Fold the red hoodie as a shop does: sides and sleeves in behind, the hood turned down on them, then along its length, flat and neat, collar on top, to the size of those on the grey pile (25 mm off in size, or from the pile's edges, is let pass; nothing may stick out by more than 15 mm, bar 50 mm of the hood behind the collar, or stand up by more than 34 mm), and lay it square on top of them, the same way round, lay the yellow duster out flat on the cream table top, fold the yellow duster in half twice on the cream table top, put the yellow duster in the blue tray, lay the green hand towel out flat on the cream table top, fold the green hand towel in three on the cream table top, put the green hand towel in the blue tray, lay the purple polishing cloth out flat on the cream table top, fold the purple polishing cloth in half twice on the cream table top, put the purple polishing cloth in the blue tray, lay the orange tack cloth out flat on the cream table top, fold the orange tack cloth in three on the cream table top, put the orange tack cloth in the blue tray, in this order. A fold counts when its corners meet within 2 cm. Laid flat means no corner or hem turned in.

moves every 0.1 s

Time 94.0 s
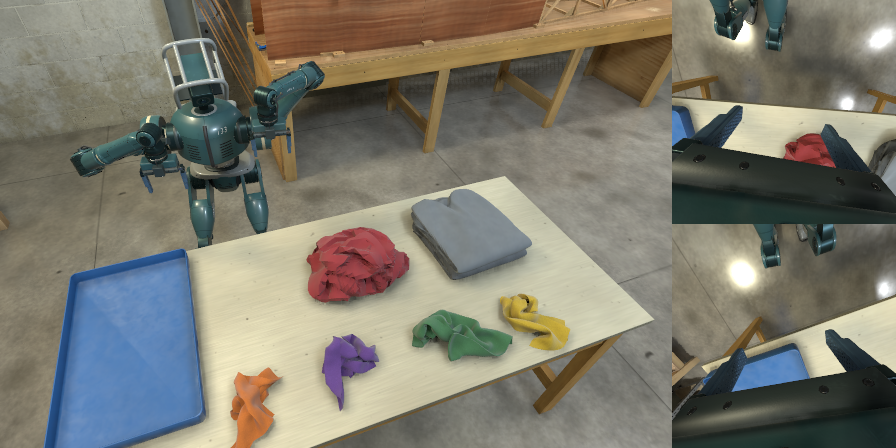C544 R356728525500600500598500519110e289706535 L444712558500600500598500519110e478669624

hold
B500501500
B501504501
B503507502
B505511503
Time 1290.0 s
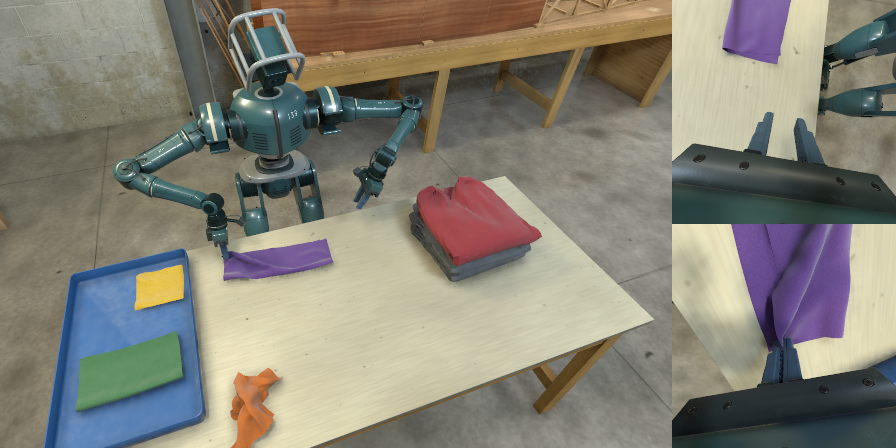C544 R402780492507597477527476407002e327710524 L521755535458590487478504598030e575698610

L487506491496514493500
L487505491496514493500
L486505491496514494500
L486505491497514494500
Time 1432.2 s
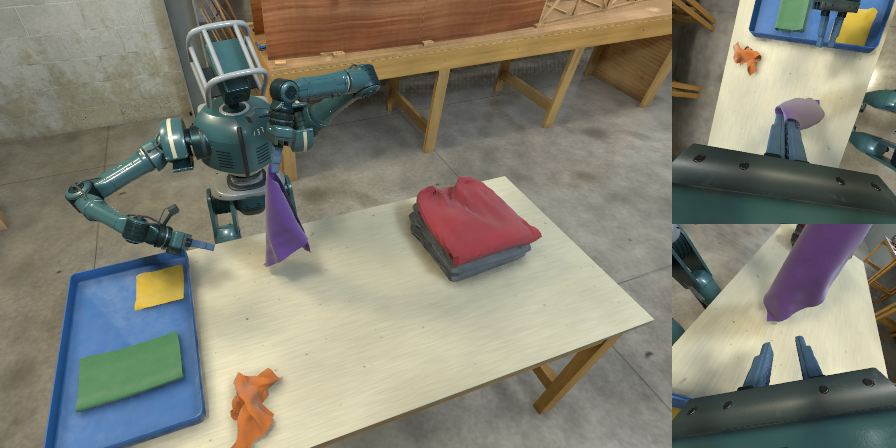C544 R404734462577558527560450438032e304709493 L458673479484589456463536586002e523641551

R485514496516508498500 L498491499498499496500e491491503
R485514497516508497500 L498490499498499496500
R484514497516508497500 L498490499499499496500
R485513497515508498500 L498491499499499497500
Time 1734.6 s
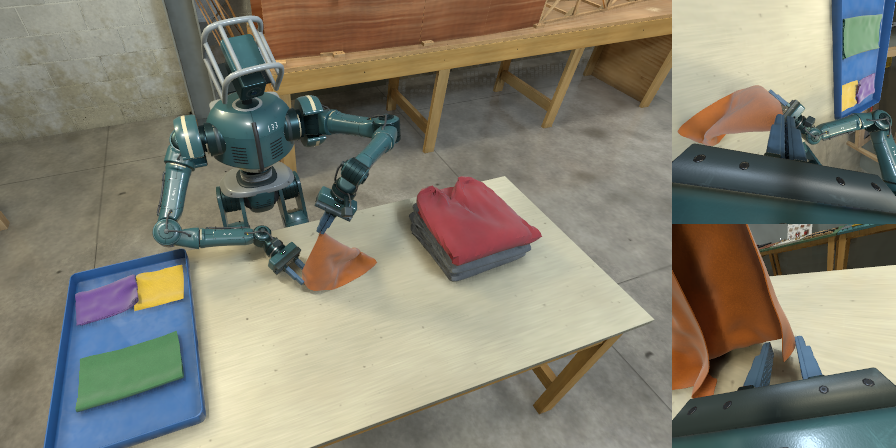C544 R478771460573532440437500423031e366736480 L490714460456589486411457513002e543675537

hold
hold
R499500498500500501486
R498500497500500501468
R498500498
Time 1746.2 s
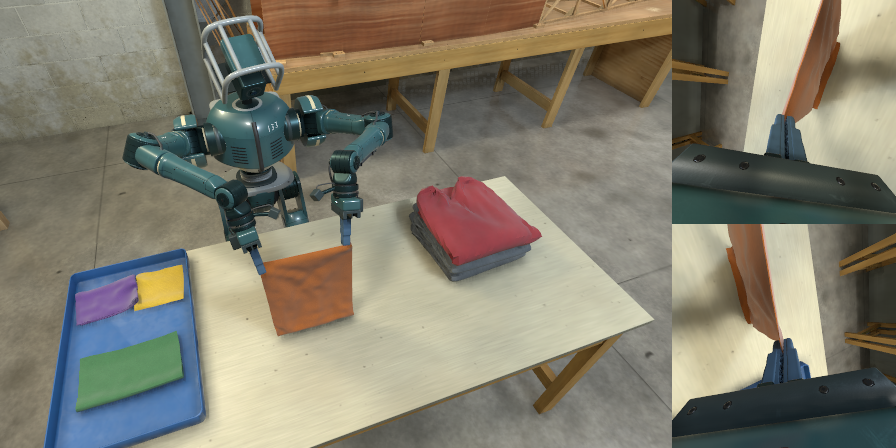C544 R454708417528588461530453417002e373654476 L508701435502587451471548583002e535669530

R499503501 L500503502
R497506509 L497506510501499499500
R494509517500501502500 L494509518501499498500
R492510522e493490507 L494510522502499498500
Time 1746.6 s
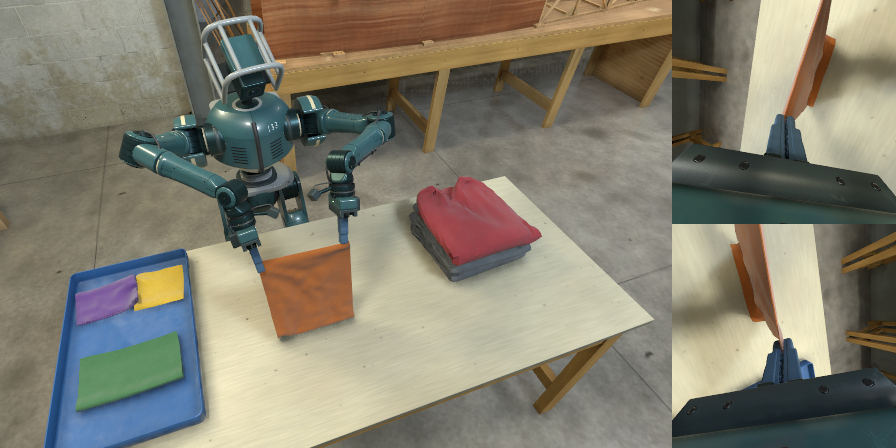C544 R452711422527588460530454417002e371653477 L506704440504588452471547583002e537669533

R492510523501501502500 L494510522
R492512522502501503500 L493511522502499499500
R493513522502501503500 L493512523503499498500
R492513523502501503500 L492513524504499499500
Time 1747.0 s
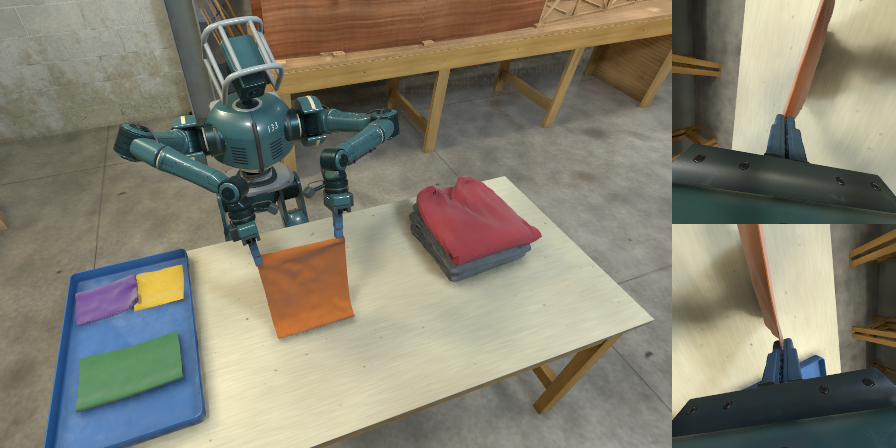C544 R448717432523590462530456415002e368650479 L503709451506589455471545585002e541670537

R491513522501501503500 L492514524503499499500
R492516523502501503500 L492517525503499499500e506499508
R492519524503501503500 L492519525504499499500
R491520525503501503500e495504498 L492521525505499499500
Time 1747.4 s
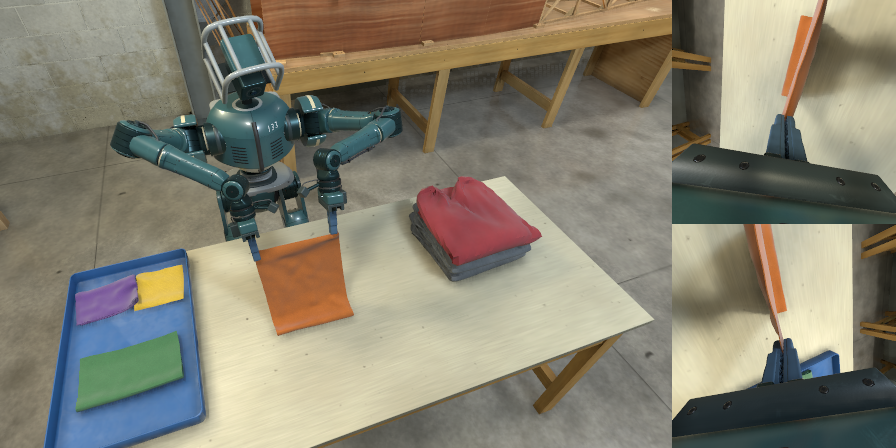C544 R445724443518592464531460413002e367648481 L499717462508591460470541586002e544670540

R490520525502501503500e494507496 L492523526505499499500
R491519523502501503500 L492521524503499499500
R493519520502501502500 L493519521502499499500
R493521519501501502500 L494520520502500499500
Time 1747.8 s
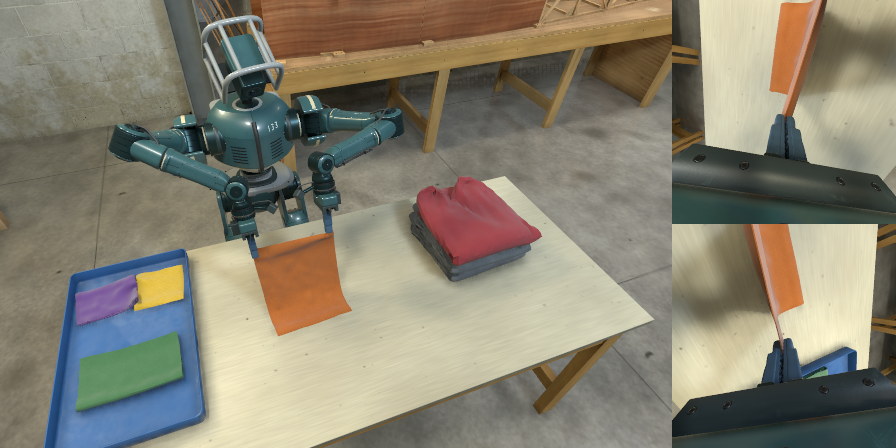C544 R441733452514593467531464412002e365650479 L496726472510593464469538588002e546672542

R493521519501500502500e500507496 L494519519503500499500
R492520519501500502500e497513493 L493519519
R492519519501501502500 L493520520502499500500
R494519519502501501500 L494520519502499500500
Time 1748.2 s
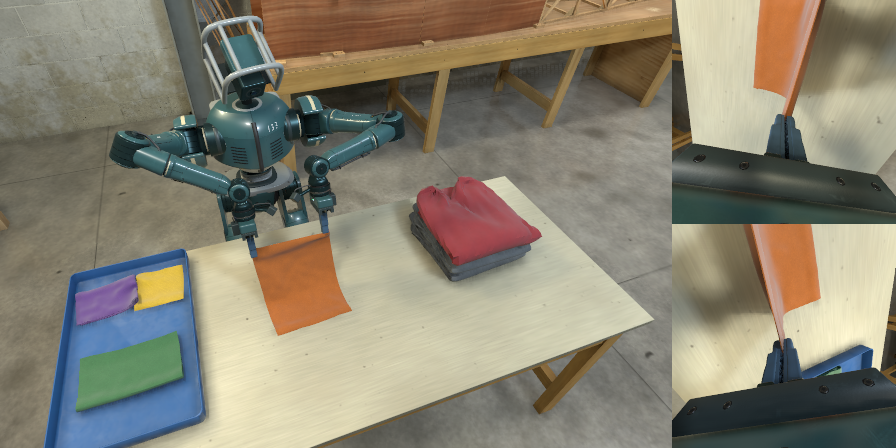C544 R437742461512594468531466411002e365654477 L492735480511594467469535588002e547675543

R494520519502500501500 L494519519502500500500
R494520519 L494519519502500500500
R494520520501500501500 L493520519
R494520520502500501500e502513493 L493520519501500500500
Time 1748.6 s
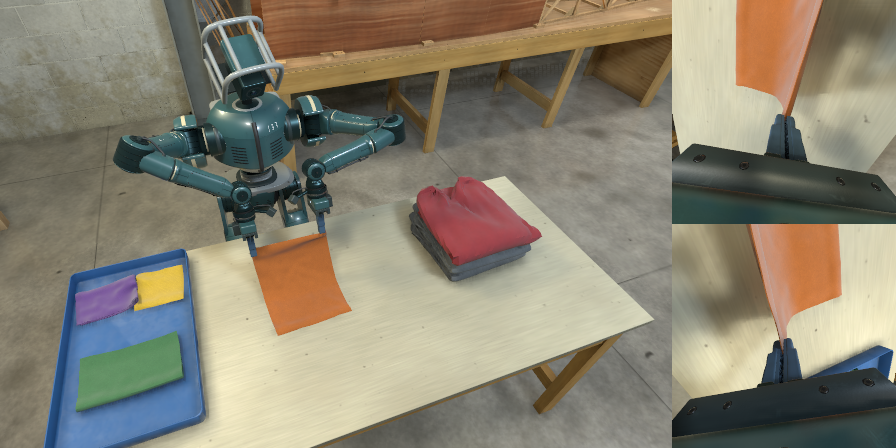C544 R435751470510595469531468411002e367657475 L489744489511594469469533589002e548679543

R494520519e498519491 L494519519502500501500
R493520518502500500500 L494519520503500501500e501506500
R493520518503500501500 L495520520503500501500
R494520519504500501500 L495521520503500501500
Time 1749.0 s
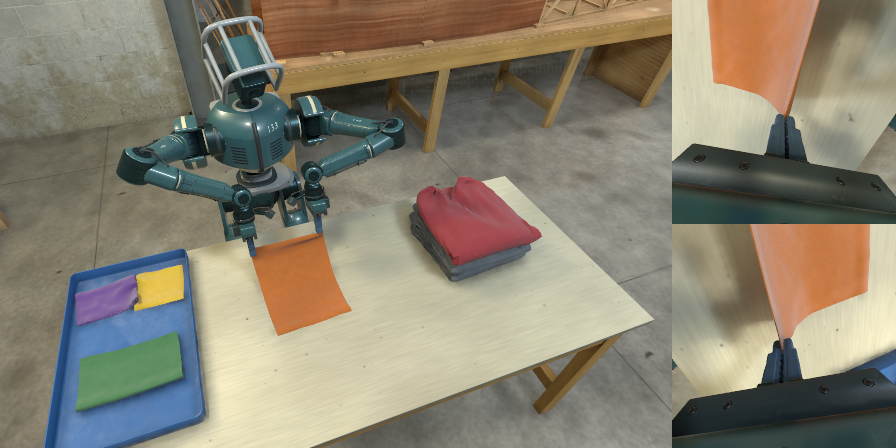C544 R432759477510596473531471410002e368664472 L487752497510595472469530590002e549683543

R494519519503500501500 L494522520503500501500
R493520518503500501500 L493521520503500501500
R493520517503500501500e502520493 L494520519503500501500
R495518514503500501500e498525493 L495519517503500501500
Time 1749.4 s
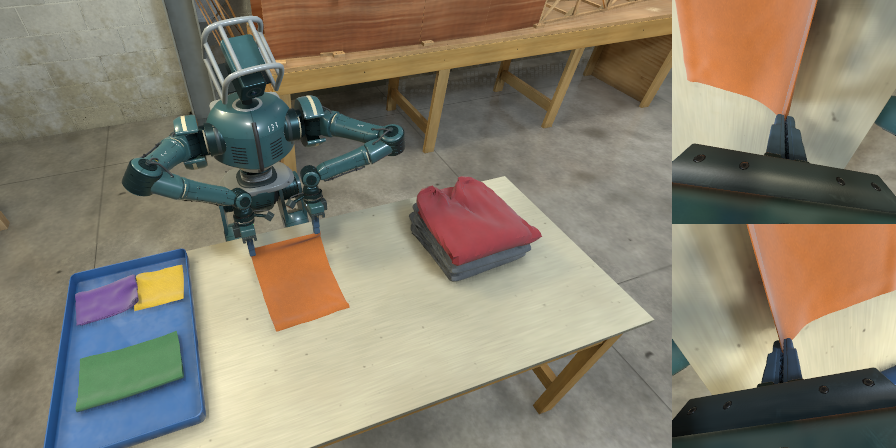C544 R429769486508597478532476408002e370671469 L484762506508597477468525591002e549688542

R496515511503500502500 L495517515504500501500
R496515511504500502500 L495516514504500501500
R496515511504500501500 L495516513504500501500
R497515511504500501500 L495517514504500501500
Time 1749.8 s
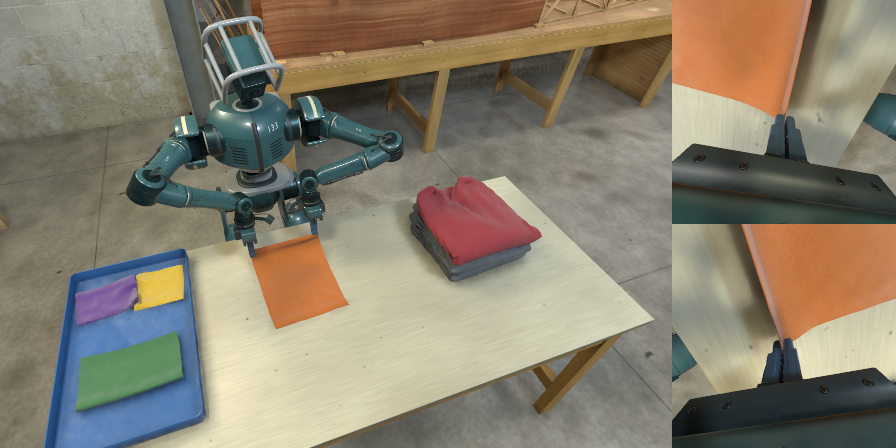C544 R427775491506598483532482407002e371678468 L481770512506598482468519593002e548693541

R497514511504500501500e499518497 L496517513503500501500e497508496
R498511508503500501500e495519497 L496514511503500501500
R498507506503500501500 L496513510503500501500
R498505505503500501500 L498513509503500501500
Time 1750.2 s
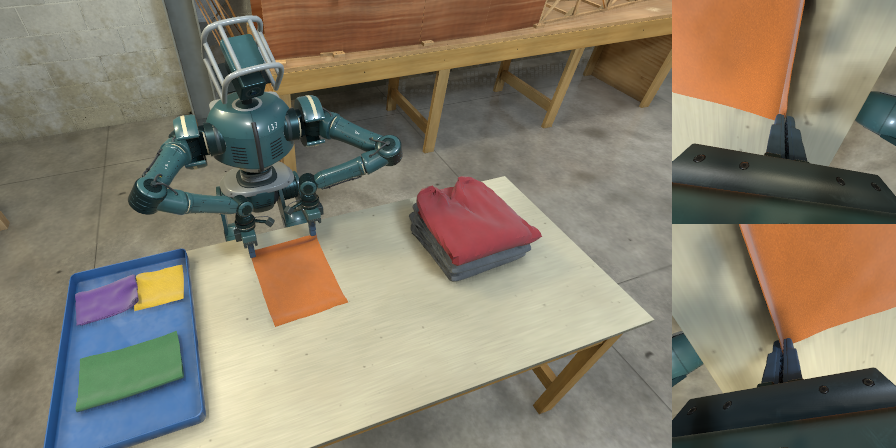C544 R426780494504599488533487406002e370685467 L480776517504599487467514594002e547697539

R499505505503500501500 L499513509503500501500
R499506504503500501500 L498512509503500501500
R498505504503500501500 L498510508503500501500
R498503503 L499506505
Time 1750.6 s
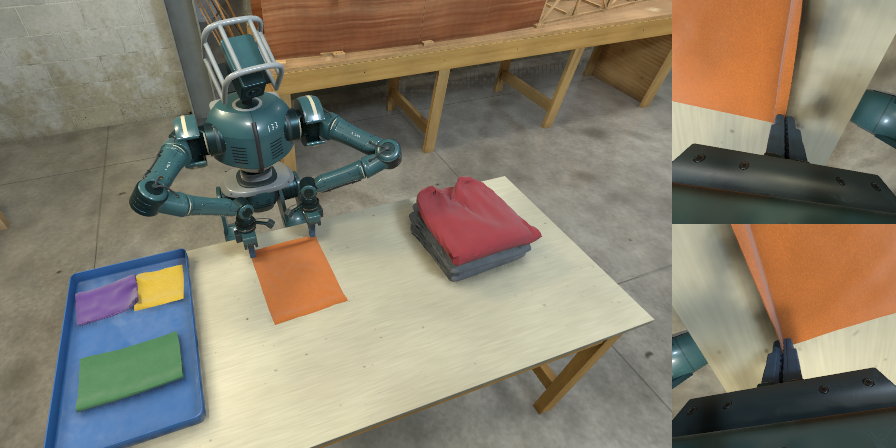C544 R426782496503600492533492406002e370687466 L479781521503600491467510594002e547700539

hold
hold
hold
R500501500501500500500 L500502500501500500500
R501502501502500501500 L500504500503500500500
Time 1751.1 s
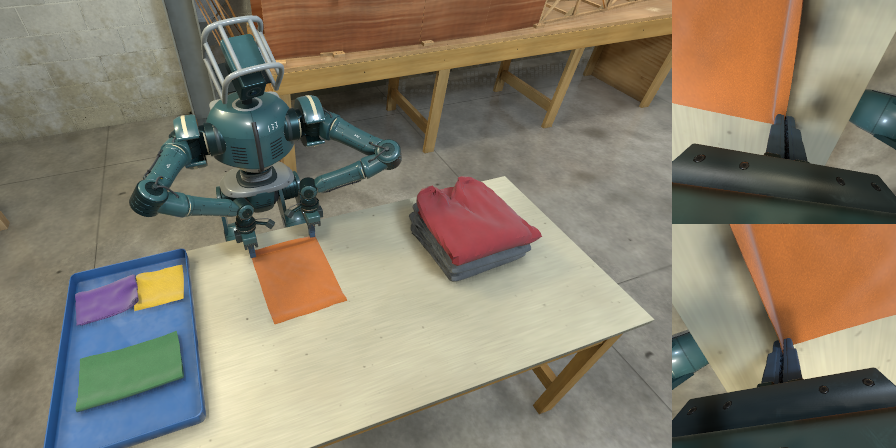C544 R426782496503600493533492406002e370687466 L478781521502600491467509594002e547701539

R501503501 L499505501503500500500
R500502501502500501515 L498505501503499500508
R499501502504500501508 L498503502504499501500
R499501503506500502516 L498501502506500502513
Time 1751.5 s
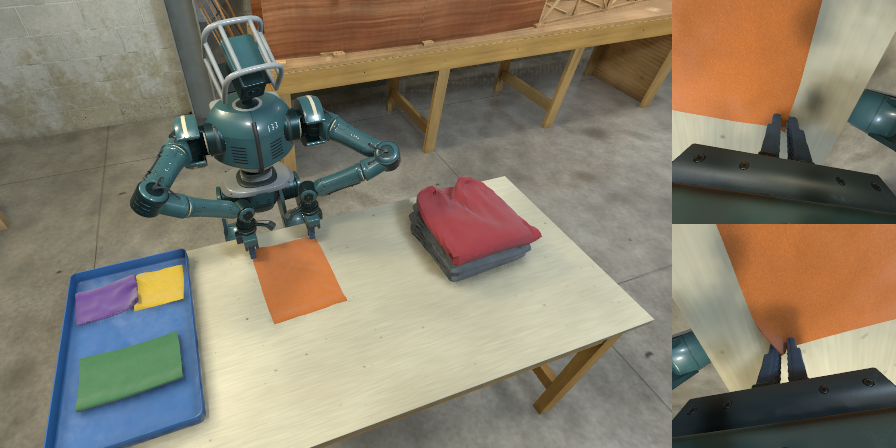C544 R425783497501600498533498406010e370688466 L478783522501600498467502594015e546702538

R499500504507500503500 L498500504507500502500
R498499505508500503519 L498499505508500503511
R498499506509500502500 L498498505508500503500
R499498506509500502512 L498498505508500503512
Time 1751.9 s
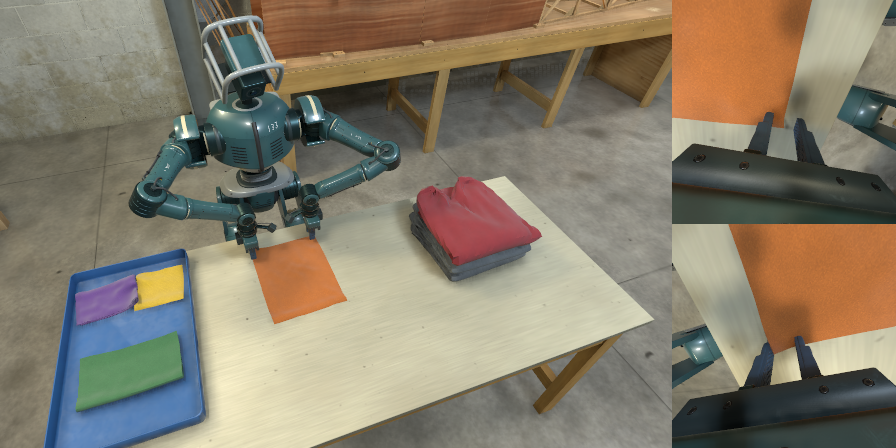C544 R425783499497599511533511406034e369688466 L477783524497599510467489594034e546701538

R499498505507500502500 L499498505507500502500
R499499504504500502500 L499499504505500502500
R499500503502500501500 L499499502
R499499501 L500499501501500500500
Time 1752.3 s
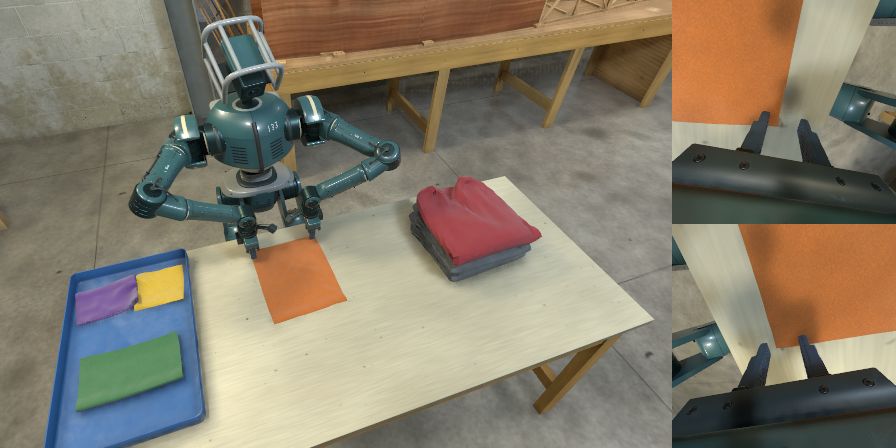C544 R424782501494599516532517407040e369689466 L476782525495599516467483593040e546701539

R499495500 L500495500500500499500
R500491500498500499500 L500491500498500499500
R500490500 L500490501
R501490500497500499503 L500490500498500500504
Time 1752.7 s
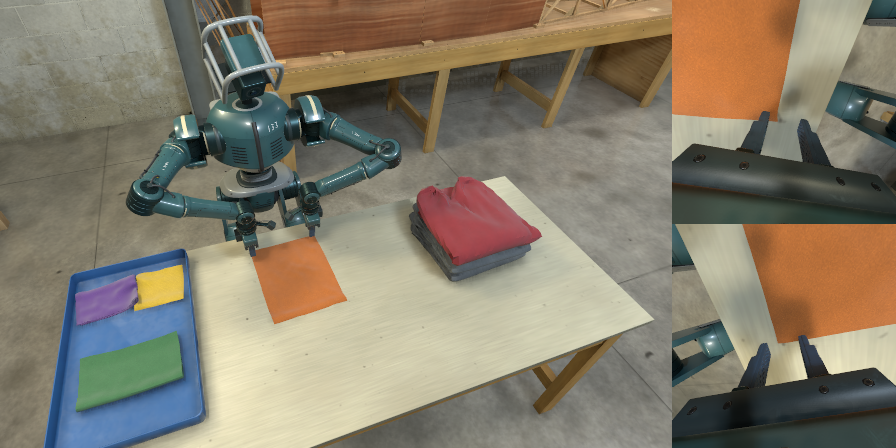C544 R424779501496599514533515407040e368687467 L476779525496599514467485593041e546700539

R501489501496500499500 L501489497496500499500
R501488502495500498500 L501489496494500498500e500489499
R501488502494500498500 L502489495493500498500
R501489501493500498500 L502489495493500498500
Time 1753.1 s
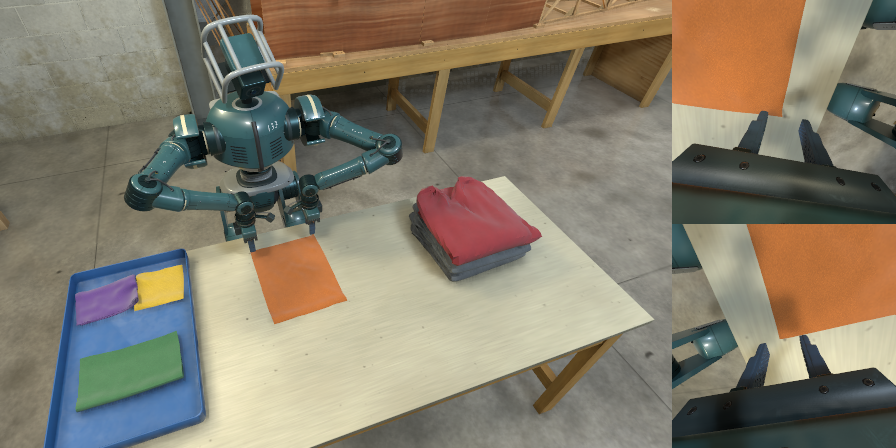C544 R425774501498600507533507406043e368682467 L477774524498600506467493594044e547695539

R501489501493500498500 L503489495494500497500
R500490502494500498500 L502489495494500498500
R500494501
L501498499499500499500
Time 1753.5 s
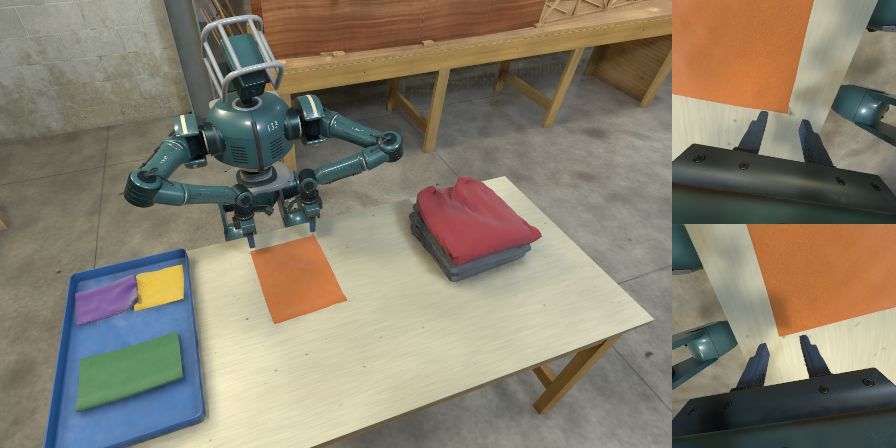C544 R425770502501600499533498406043e368679467 L478770522500600498467502594044e548693540

hold
hold
R500511501499499500500 L499511500
R501522502 L498521500
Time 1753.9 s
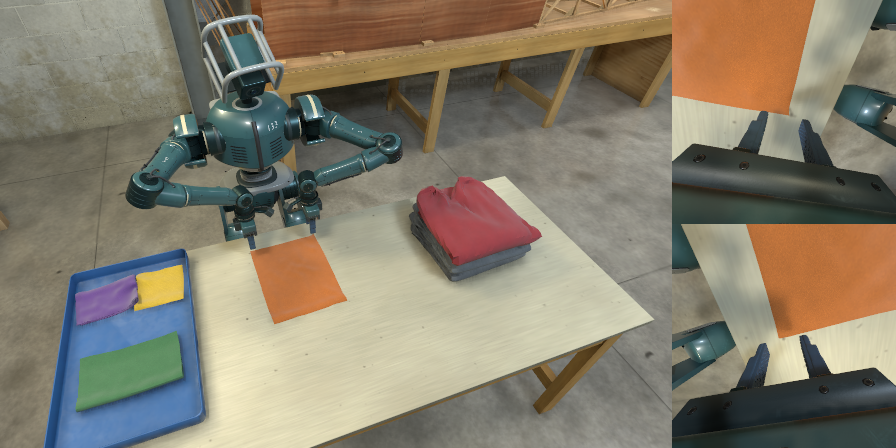C544 R425773502501600498534498406043e369681467 L478773522501600498467502594044e547694539

R502525503e513516498 L499525500
R502523503 L499523500499501500500
R500516501 L499515500
R500509500 L500509500
